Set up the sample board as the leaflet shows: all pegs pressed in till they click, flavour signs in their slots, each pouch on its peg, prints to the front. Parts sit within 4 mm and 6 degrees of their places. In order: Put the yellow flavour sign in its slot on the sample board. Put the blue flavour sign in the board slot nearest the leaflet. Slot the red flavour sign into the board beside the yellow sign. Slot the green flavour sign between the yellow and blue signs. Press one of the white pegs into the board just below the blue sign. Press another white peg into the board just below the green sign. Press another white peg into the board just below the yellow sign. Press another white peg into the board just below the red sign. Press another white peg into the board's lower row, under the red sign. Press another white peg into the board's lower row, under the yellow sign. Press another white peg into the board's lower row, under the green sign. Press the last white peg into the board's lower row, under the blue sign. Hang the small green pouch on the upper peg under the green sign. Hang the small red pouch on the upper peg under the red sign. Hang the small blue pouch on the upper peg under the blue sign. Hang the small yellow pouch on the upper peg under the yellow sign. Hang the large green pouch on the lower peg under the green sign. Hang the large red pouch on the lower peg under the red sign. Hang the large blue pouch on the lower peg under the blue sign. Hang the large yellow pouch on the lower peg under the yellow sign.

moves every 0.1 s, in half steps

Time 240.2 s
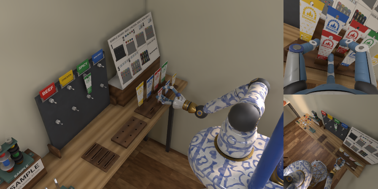C541 R526752539416495554554511584052t500460647i531517647m477514647e637700490

Rm505497500
Rm505497500
Rm505496500
Rm505496499
Rm505496499
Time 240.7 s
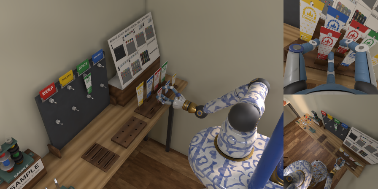C541 R526752539416495554554511584048t500460647i531517647m483511647e637700490

Rm505496499
Rm504496500
Rt500503499i503502500m478512499
Rt500498499i507504500m468517498
Rt500497499m465518496
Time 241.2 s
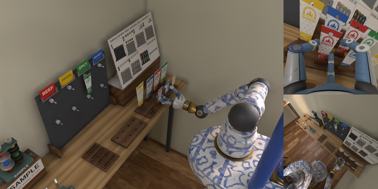C541 R526752539416495554554511584056t500461646i533519647m473516647e637700490

Rm484508498
Rt500498500m499500500
Ri501501500m506497502
Rm506497502
hold
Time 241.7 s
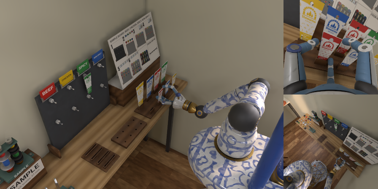C541 R526752539416495554554511584072t500457646i537521647m460523646e637700490

hold
hold
R503500499502500501500t500501500i498499500m502499500
R503500497503498503500t500505500i494496499m506497499
Ri496498500m504498500
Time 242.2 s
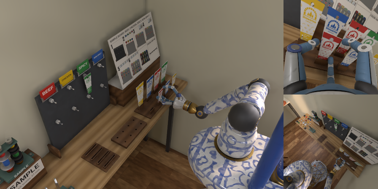C541 R526752539416494554553511584067t500458646i536521646m463521647e637701490

Rt500509500i492496500m508496500
Rt500504500i496498500m504498500
Rt500504500i496498500m504498500
Rt500499500i501500500m504497500
Rt500503499i497497499m504497499
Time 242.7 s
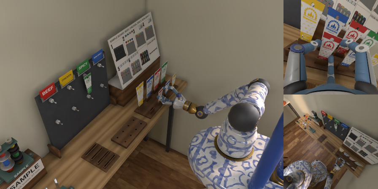C541 R526752538416494554553511584054t500463647i530518646m471517647e637701490

Rt500507499i492495498m507495498
Rm507496498
Rt500508498i493495498m506496498
Rt500508498i495494498m505495498
hold
Ri495494498
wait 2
R500496500
